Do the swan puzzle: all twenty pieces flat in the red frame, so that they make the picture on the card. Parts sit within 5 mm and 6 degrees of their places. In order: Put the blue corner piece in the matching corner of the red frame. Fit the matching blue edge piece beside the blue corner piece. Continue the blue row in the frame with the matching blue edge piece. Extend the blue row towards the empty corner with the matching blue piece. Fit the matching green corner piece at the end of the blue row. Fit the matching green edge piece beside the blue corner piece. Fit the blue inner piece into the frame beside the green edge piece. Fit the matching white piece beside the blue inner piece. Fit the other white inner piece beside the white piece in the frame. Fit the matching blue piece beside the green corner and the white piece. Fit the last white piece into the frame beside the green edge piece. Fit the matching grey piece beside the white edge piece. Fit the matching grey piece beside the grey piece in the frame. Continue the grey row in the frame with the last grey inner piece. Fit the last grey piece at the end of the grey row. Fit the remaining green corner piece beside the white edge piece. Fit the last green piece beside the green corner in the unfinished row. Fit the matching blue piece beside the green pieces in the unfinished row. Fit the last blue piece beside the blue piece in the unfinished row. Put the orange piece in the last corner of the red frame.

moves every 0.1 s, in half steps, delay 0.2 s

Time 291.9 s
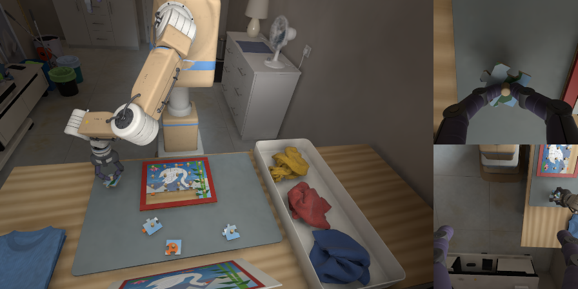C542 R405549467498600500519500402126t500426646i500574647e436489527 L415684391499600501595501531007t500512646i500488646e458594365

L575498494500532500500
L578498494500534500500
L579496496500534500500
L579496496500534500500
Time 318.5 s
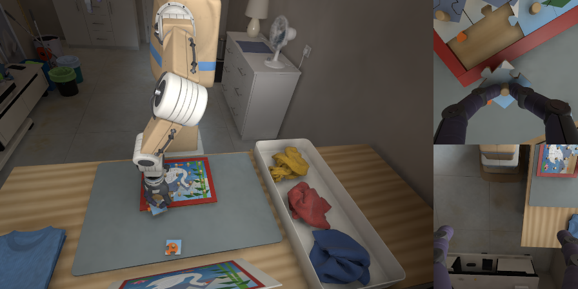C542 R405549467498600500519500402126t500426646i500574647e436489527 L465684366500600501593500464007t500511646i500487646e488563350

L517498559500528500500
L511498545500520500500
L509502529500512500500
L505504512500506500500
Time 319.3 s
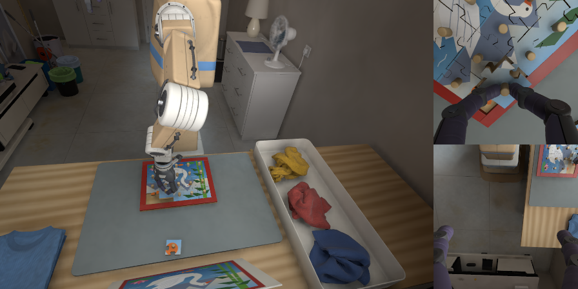C542 R405549467498600500519500402126t500426646i500574647e436489527 L469686380500600501583500444007t500511646i500487646e489568352

L501512501
L501512501
L500508503
L501504501
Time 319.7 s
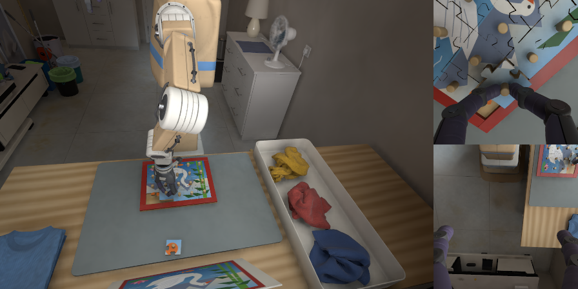C542 R405549467498600500519500402126t500426646i500574647e436489527 L469689379500600501583500444007t500511646i500487646e489571352

L501502501
hold
hold
hold
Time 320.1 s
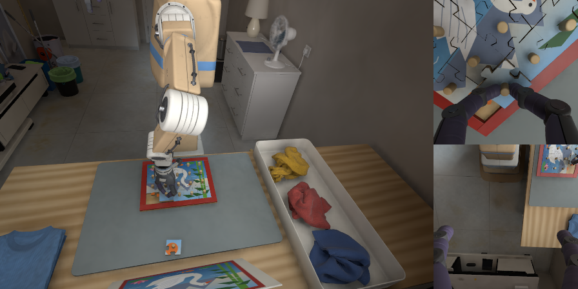C542 R405549467498600500519500402126t500426646i500574647e436489527 L469691379500600501583500444007t500511646i500487646e489572353

L500498503497500497500
L499498501496502496500
hold
L503498503499500499500
hold
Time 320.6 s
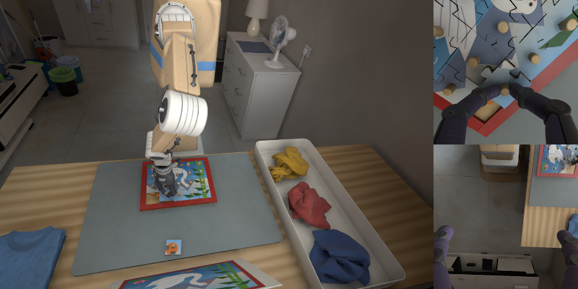C542 R405549467498600500519500402126t500426646i500574647e436489527 L469691379502600499582498443007t500511646i500487646e489574353

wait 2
L500498503
hold
L500500503
L501502501
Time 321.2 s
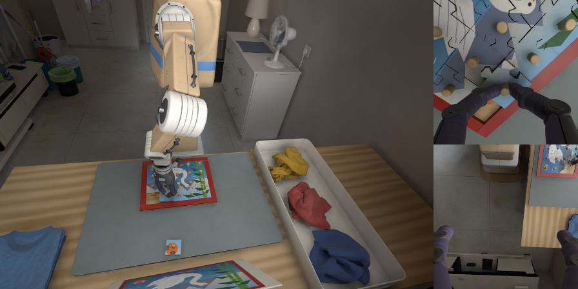C542 R405549467498600500519500402126t500426646i500574647e436489527 L469691379503600499583497444007t500511646i500487646e489574353

L501502501
hold
L501500501
hold
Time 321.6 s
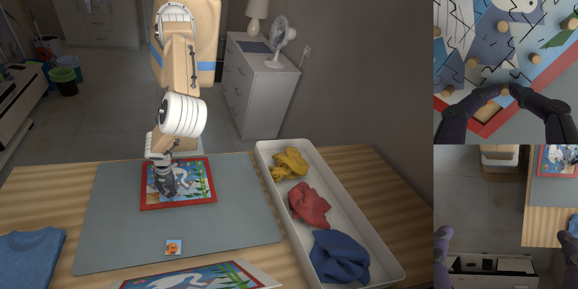C542 R405549467498600500519500402126t500426646i500574647e436489527 L469692379503600499583497444007t500511646i500487646e489575353

hold
hold
L502498504500498500500
L502500504
L500502503
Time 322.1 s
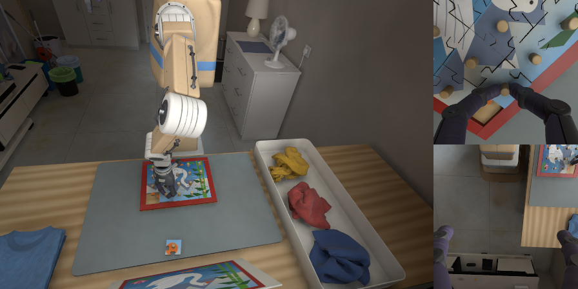C542 R405549467498600500519500402126t500426646i500574647e436489527 L469692379503600499583497444007t500511646i500487646e489575353

hold
L501498501
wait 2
Lt500496498i500506498
Lt500499500i500501500
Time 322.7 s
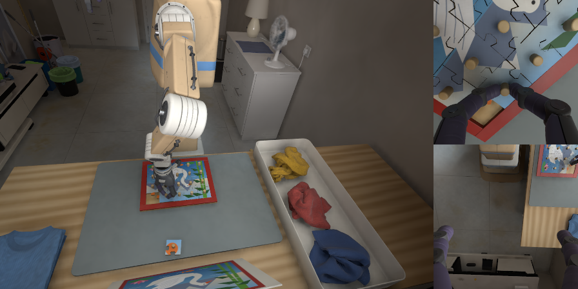C542 R405549467498600500519500402126t500426646i500574647e436489527 L469693380503600499583497444007t500511646i500487646e489576354

Lt500502500i500498500
Lt500504500i500496500
Lt500511500i500491500
Lt500510500i500491500
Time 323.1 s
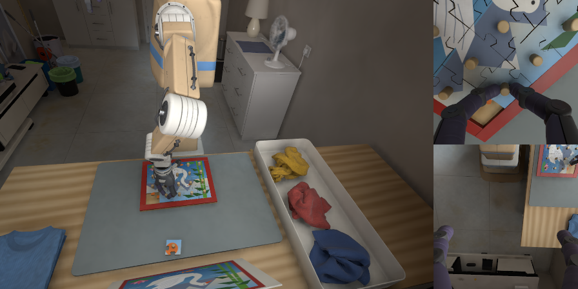C542 R405549467498600500519500402126t500426646i500574647e436489527 L469693379503600499583497444011t500513646i500485646e489576354

Li500495500
Lt500502500
hold
L501494501
L501488501
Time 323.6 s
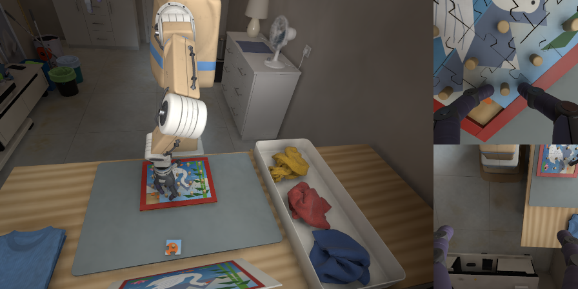C542 R405549467498600500519500402126t500426646i500574647e436489527 L469693379503600499583497444029t500523646i500478646e489576354

L501480501
L500474503
L500470503
L501470501
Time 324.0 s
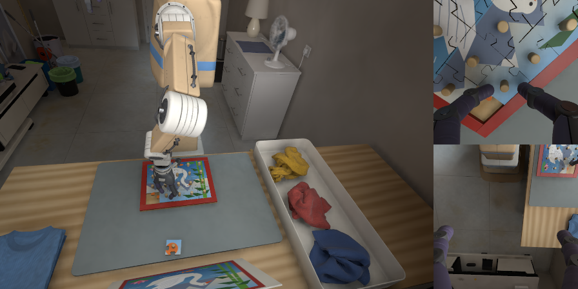C542 R405549467498600500519500402126t500426646i500574647e436489527 L469690379503600499583497444028t500523646i500478646e489573353

L503474503
L501482501
hold
hold
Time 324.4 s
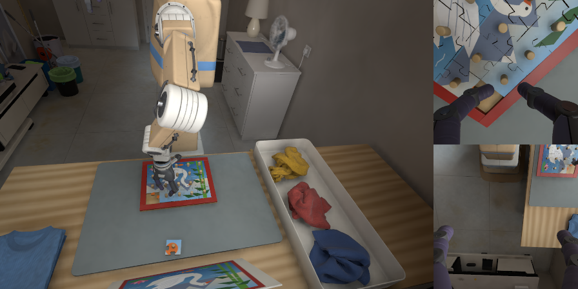C542 R405549467498600500519500402126t500426646i500574647e436489527 L469685379503600499583497444028t500523646i500478646e488569352

hold
L501498501500504500500
L503498497500508500500
L504496493500518500500
L508496488500526500500
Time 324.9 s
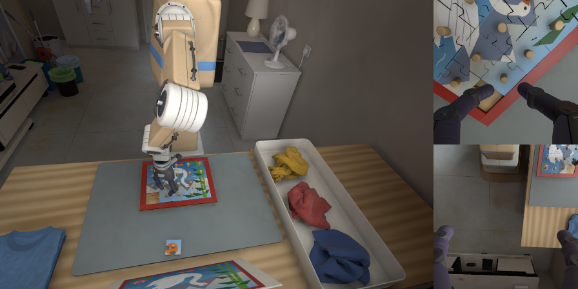C542 R405549467498600500519500402126t500426646i500574647e436489527 L469685379503600499582497442028t500523646i500478646e488569352

L508498485500532500500
L508498483500536500500
L508498483500538500500
L509496481499540501500
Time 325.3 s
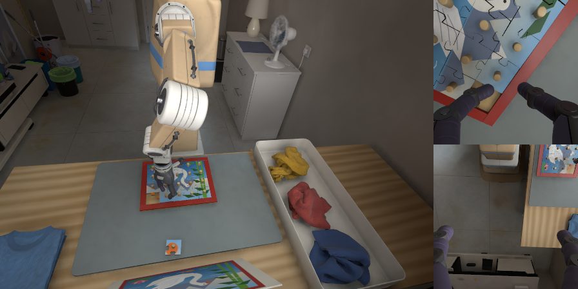C542 R405549467498600500519500402126t500426646i500574647e436489527 L470685376502600499567497426028t500523646i500478646e489567351

L509496481499540501500
L506498481499538499500
L506498481499536499500
L506496481500538500500
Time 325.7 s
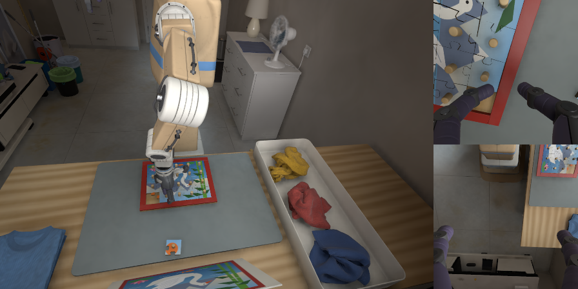C542 R405549467498600500519500402126t500426646i500574647e436489527 L472685372502600498546497411028t500523646i500478646e489565351

L507496480500538500500
L509498481500538500500
L508498483500538500500
L508496483500538500500
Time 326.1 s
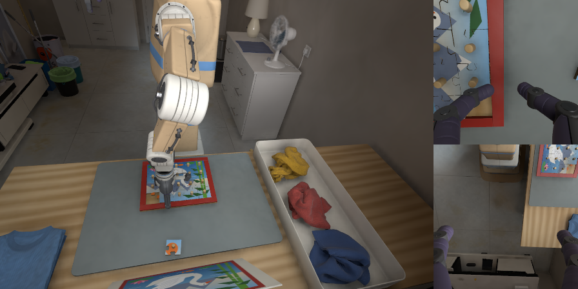C542 R405549467498600500519500402126t500426646i500574647e436489527 L473685366502600497517497401028t500523646i500478646e489563350

L507496480500540500500
L509496481500540500500
L509496481500538500500
L506496481500536500500
